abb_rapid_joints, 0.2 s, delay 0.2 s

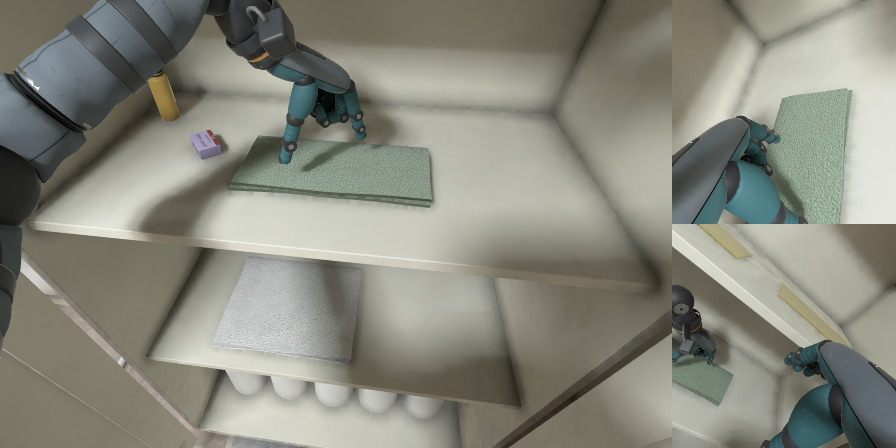R joints 170 16 -88 75 107 -109 62, 291 -34 1314, 33 -8 -94, 94 -6 33, 96, tips 15 -12 123, 21 106 124, 4 106 125, -13 107 122, -28 104 102. L joints 99 31 -72 72 97 -78 -10, 539 80 1007, 0 0 -100, -61 79 0, 72, tips 15 12 123, 15 -106 124, 6 -44 75, -10 -40 66, -21 -39 60. Torso joints 617. Camera 135 12 1261, 70 9 -71, 13 -99 0
T_ROB_R: MoveAbsJ [169.5,15.6,-87.6,75.3,107.1,-108.7,62.1], vmax, fine, tool0;
T_ROB_R: g_MoveTo 96.0;
T_ROB_R: Set_thumb [14.9,-12.0,123.1];
T_ROB_R: Set_index [21.1,105.6,124.2];
T_ROB_R: Set_middle [3.9,106.3,125.3];
T_ROB_R: Set_ring [-12.5,106.7,121.6];
T_ROB_R: Set_little [-28.2,104.4,102.2];
T_ROB_L: MoveAbsJ [98.8,31.5,-71.9,71.7,96.8,-77.6,-10.1], vmax, fine, tool0;
T_ROB_L: g_MoveTo 71.9;
T_ROB_L: Set_thumb [15.1,12.3,123.0];
T_ROB_L: Set_index [15.3,-105.6,123.7];
T_ROB_L: Set_middle [6.1,-43.7,74.7];
T_ROB_L: Set_ring [-9.7,-39.9,66.0];
T_ROB_L: Set_little [-21.2,-39.0,59.6];
Set_torso [617.3];

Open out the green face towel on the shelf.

T_ROB_R: MoveAbsJ [169.5,15.5,-87.5,75.3,107.1,-108.7,62.1], vmax, fine, tool0;
T_ROB_L: MoveAbsJ [97.1,28.6,-70.9,67.1,98.6,-77.6,-17.8], vmax, fine, tool0;
T_ROB_L: g_MoveTo 71.8;
T_ROB_L: Set_thumb [15.0,12.0,123.1];
T_ROB_L: Set_index [15.5,-105.6,124.2];
T_ROB_L: Set_middle [5.9,-43.0,75.0];
T_ROB_L: Set_ring [-9.8,-40.0,65.9];
T_ROB_L: Set_little [-20.4,-38.5,60.2];
